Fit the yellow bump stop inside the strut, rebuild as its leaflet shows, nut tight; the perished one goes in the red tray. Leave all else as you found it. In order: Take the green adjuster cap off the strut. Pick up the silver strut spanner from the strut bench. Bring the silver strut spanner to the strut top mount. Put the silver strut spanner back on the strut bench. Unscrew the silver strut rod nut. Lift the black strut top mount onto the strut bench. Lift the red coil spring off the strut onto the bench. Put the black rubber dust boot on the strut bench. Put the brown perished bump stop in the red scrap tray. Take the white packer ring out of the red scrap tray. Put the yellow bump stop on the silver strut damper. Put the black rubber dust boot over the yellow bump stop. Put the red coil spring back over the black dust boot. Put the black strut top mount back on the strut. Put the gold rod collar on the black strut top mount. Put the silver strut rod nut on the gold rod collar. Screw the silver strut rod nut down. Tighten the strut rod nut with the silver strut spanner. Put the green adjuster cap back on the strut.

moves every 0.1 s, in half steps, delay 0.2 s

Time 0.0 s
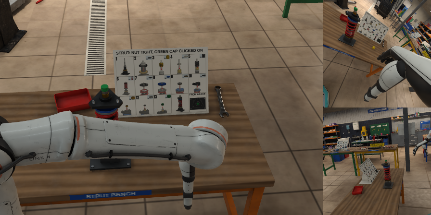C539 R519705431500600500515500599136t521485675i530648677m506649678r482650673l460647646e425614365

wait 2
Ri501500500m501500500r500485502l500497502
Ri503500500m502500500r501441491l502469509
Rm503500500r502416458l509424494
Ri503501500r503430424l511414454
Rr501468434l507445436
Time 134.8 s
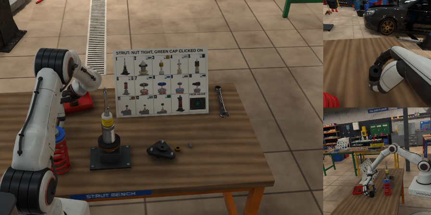C539 R383780561478589460413501549066t521523676i534609678m509611678r486557594l470555585e422659495

Rt500503500i500496500m500495500
Rt500503500i500496500
Rt500503500i500496500m500495500
Rt500503500i500496500m500496500
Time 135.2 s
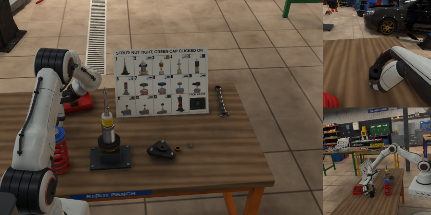C539 R383780561478589460413501549056t522527676i534605678m509605678r486557594l470555585e422659495

Rt500503500i500496500m500495500
Rt500499500i500500501m500501500
Rt500505499i499498499m500498499r500500499l501500499
Rt501513498i499495499m500495498r500500496l501500496
Rt501518497i499492498m499492498
Rr500500496l501501496
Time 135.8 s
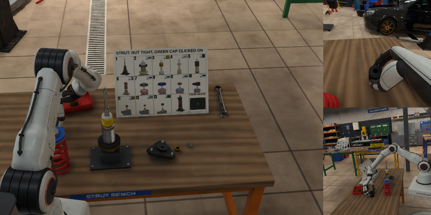C539 R383780561478589460413501549051t522528676i534601678m509601678r486557594l470555585e422659495

Ri499491498m500491498r500500496l501501496
Rr500500496
Rt501516497r500501496l500501497
R500496498r500501496l500501497
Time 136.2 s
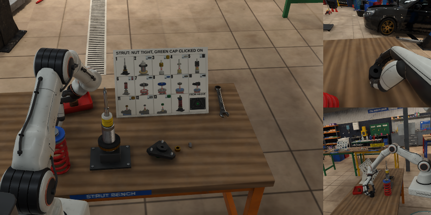C539 R383780561478589460413501549047t522531676i533600678m509600678r486557589l470556580e422659495

R502480498
R503458496r499501496l500501497
R502428498
R502408498
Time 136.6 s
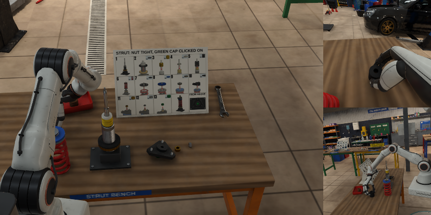C539 R383779561478589460413501549047t522531676i534599678m509600678r486558584l470558576e422658494

R507392497r500502498l500501498
R514390493498502502500
R519390488
R524392484498502502500r499502499
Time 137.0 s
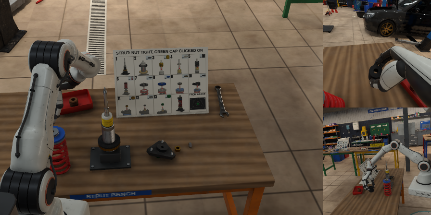C539 R384761561478590461413500549047t522531676i534599678m509600678r486559581l469559573e421648487

R530398484498504500500
R538400485498506500500
R544400483498506502500
R552402478498506502500
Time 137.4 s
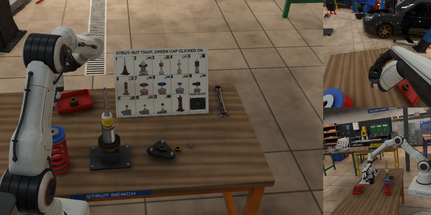C539 R389738558477590462415500552047t522531676i534599678m509600678r485561579l469559572e422637477

R559404473498506500500
R566410469496508499500
R574418466496510499500
R579424465498510500500
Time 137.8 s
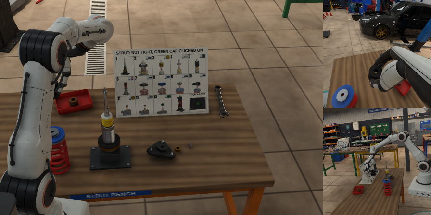C539 R400717554474590464417499556047t522531676i534599678m509600678r485561579l469559572e425630466

R581432464498510502500
R586438461498510502500
R591444458496510499500
R591450458496510499500
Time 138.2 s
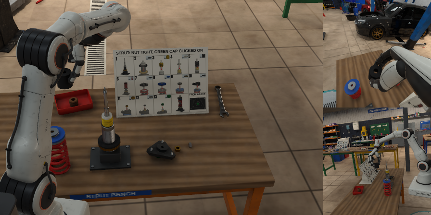C539 R416701547471589466422499563047t522531676i534599678m509600678r485561579l469559572e428624456

R592452458498512500500
R590458460498512500500
R586470459496512499500
R579486463496510499500
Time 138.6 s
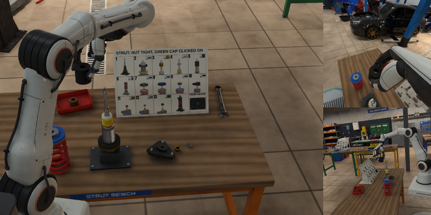C539 R435690538468589469429499570047t522531676i534599678m509600678r485561579l469559572e432622449

R554508475498506500500
R525528489498502500500
R507524497t500517497i499493499
hold
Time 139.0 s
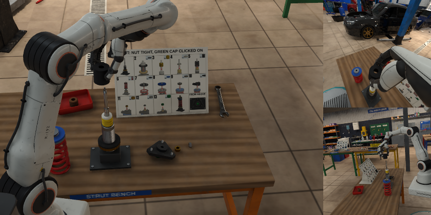C539 R451686531465589471435499576047t522531676i534599678m509599678r485561579l469559572e436622446

R498498498
hold
hold
hold
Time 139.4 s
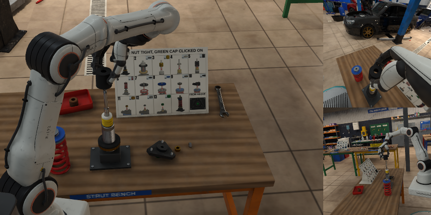C539 R452690531465589470435500576047t521531676i534600678m509600678r485561579l469559572e437622447

R500518498
R501540496
R499564496
R499578496
R501586496
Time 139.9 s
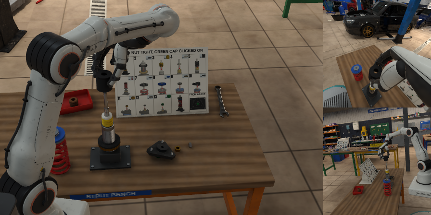C539 R452694530465589470434500576047t521531676i534600678m509600678r485561579l469559572e437623447

R503586496
R500580498
R500570498
R500560498
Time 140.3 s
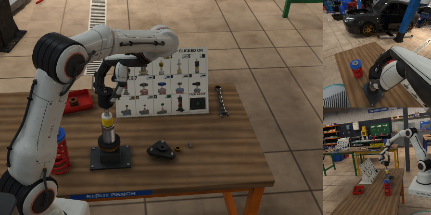C539 R452712530465589469434500576047t521531676i534600678m509600678r485561579l469559572e440625450

R498554498
R498552500
R498548500t502516497m499490497
R500544498
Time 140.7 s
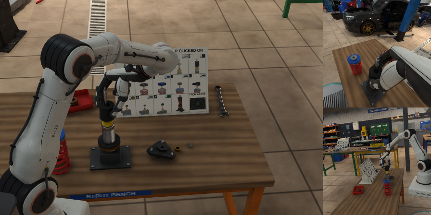C539 R452727530465588469435500576047t521531676i534600678m509600678r485561579l469559572e443627454

R500534498t500512498i500494499m500493498
R500516498t500504500i500498500m500498500
Rt500499500i500501500m501501500
Rt500499500m500502500
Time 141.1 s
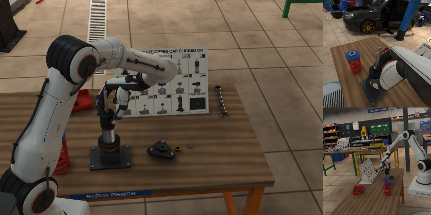C539 R452736531465589470434500576047t522531676i534600678m509600678r485561579l469559572e445630457

Rt500498500i500502500m500502500
Rt500498500i500502500m500502500
R498498498t500495500i500507500m500507500r500499502l500499502
Rt499493500i500509500m500510500
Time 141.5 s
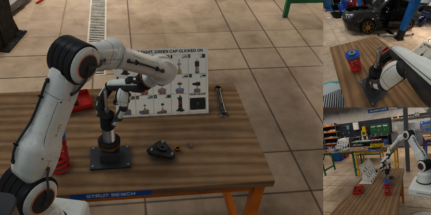C539 R452737530465589470435500576051t522529677i534602678m509602678r485561579l469559572e445630457

Rm500507500r500497508l501497507
Rr500498505l501499504
Rr501496506l501498508
Rr501497505l501499506
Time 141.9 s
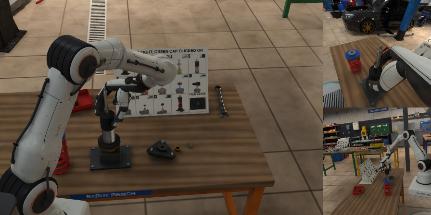C539 R452737530465589470435500576066t521523677i534611678m509611678r486559583l468558575e445630457

hold
Rr500500503l501500502
Rl501500501
Rr499501502
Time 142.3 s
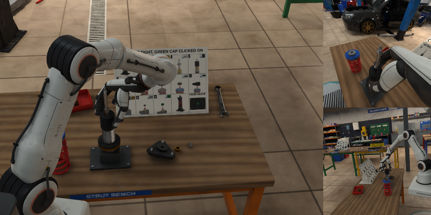C539 R452737530465589470435500576068t521522677i534611678m509611678r487555591l470556583e445630457

Rl500500501
R498496498r500501502
R498480498r500501501
R500460498
R500434498
R496414499500500498500
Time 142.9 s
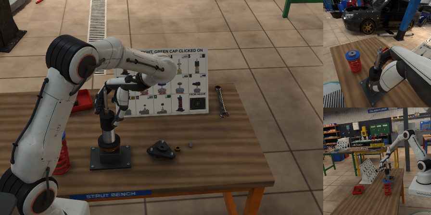C539 R452734530465589470435500576068t521522677i534611678m509611678r486557594l470556585e444629456

R483404494501498496500
R463406490502496492500t500497500i500502500m500503500
R435432480504494489500t500492500i500508500m500508500
R412464473508492483500t500487500i500513500m500513500
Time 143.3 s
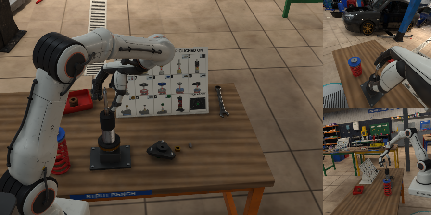C539 R450716530468590471434501575068t521522677i534611678m509611678r486557594l470556585e439624450

R400496471508490481500t500484500i500516500m500516500
R397516475508490481500t500485500i500514500m500514500
R399528475508490481500
R401534475510490482500
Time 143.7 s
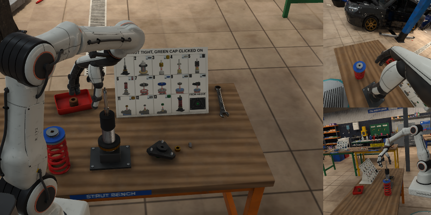C539 R431711525482595474430507571099t521506677i534627679m509627678r486557594l470556585e425617437

R405544474510490482500
R413554476510492484500
R430568481508494489500
R458574487506496493500
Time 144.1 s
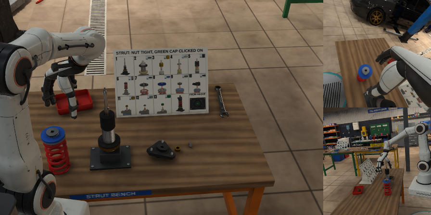C539 R411720520499598479426514566112t521499677i534633678m509633678r486557594l470556585e416615424

R481564494
R493546496
R500524498504500503500
hold
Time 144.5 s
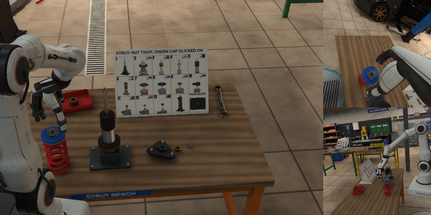C539 R403734518505598481426517565112t521499677i534633678m509633678r486557594l470556585e415614424

R502500498
hold
hold
hold
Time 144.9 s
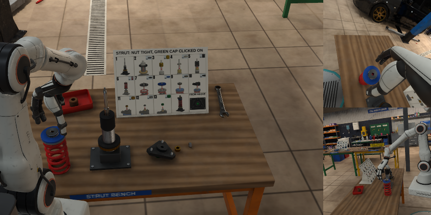C539 R403736518504598482425515565112t521499677i534633678m509633678r486557594l470556585e415615425

R500518498t500501500i500501500
R500540498t501508501i499498500m500496500r500500499l501500498
R502564500t500502500i500499500m500498500r500500501l501500500
R504576501t500506501i500498500m500497500r500501500l500500499
R503570496t500514500i500493500m500493499r500501497l500500497
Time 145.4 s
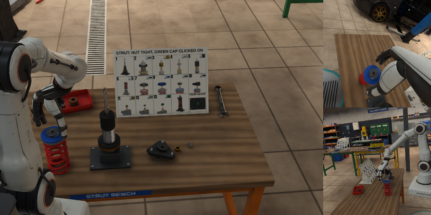C539 R403740518504598482425515565110t521501677i534633678m509632678r486557593l470556585e415615427

R501548496t500498500i500499500m500501500r500501500l500500501
R501522496t500494499r500500501l500500501
R501508496
hold
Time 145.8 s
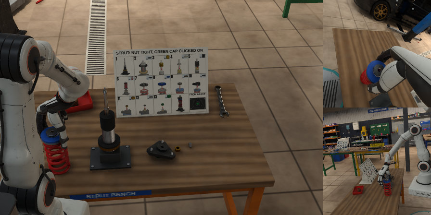C539 R403754518504598482425515565094t521512678i534628678m509626677r486558592l470556583e417617437

R500498500t500502500i500499500m500497500
Rt500505500i500497500m500495500
Rt500505500m500495500
Rt500505500i500497500m500495500
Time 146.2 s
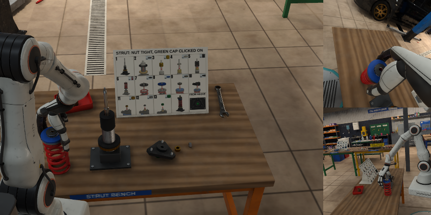C539 R403755518504598482425515565105t521503677i534630678m509630678r486557594l469556584e417617438

Rt500504500i500497500m500495500
Rt500504500i500497500m500495500
Rt500504500i500497500m500495500
Rt500504500i500497500m500495500
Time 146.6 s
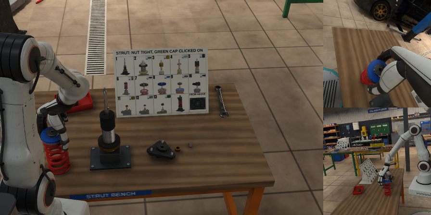C539 R403755518504598482425515565094t521509677i534626678m509623678r486557594l469556584e417617438

Rt500504500i500497500m500495500
Rt500504500i500497500m500495500
Rt500504500i500496500m500495500
Rt500504500m500495500
